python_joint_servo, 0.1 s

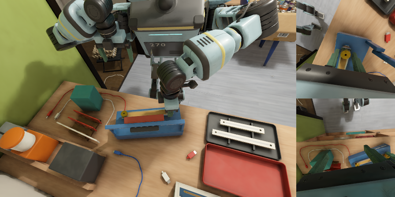R joints 135 42 -64 117 -63 115 -97, 388 -189 235, 0 0 -100, 0 100 0, 110. L joints 150 12 -118 82 -58 75 159, 549 46 101, 0 0 -100, 98 17 0, 40. Torso joints 345. Camera 842 56 624, -54 -17 -82, -14 98 -11
right.servo_j([2.354, 0.738, -1.122, 2.040, -1.102, 2.010, -1.693])
right.gripper.move(0.110)
left.servo_j([2.616, 0.203, -2.052, 1.431, -1.019, 1.310, 2.779])
left.gripper.move(0.040)
torso.move(0.345)

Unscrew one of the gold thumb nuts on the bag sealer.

left.servo_j([2.614, 0.204, -2.049, 1.432, -1.022, 1.312, 2.763])
